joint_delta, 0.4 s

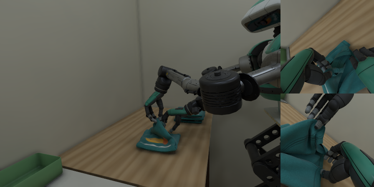R joints 82 21 -107 106 7 -80 104, 516 31 841, 40 2 -91, 91 3 41, 27, tips 15 26 124, 21 68 125, 4 68 125, -12 68 122, -28 70 110. L joints 76 39 -70 99 56 -87 56, 537 117 915, -24 -1 -97, -97 -3 24, 1, tips 15 -40 123, 21 -56 125, 4 -57 124, -13 -53 122, -28 -55 109. Torso joints 246. Base. Camera 287 871 1160, 40 -90 -15, -92 -40 -6

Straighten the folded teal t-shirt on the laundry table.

R531562504536536578443502t500499500i500501500m500501500r500501500l500501500 L500511505501518518439499t502484493i499510496m500503499r500500500l500500500 B500500500
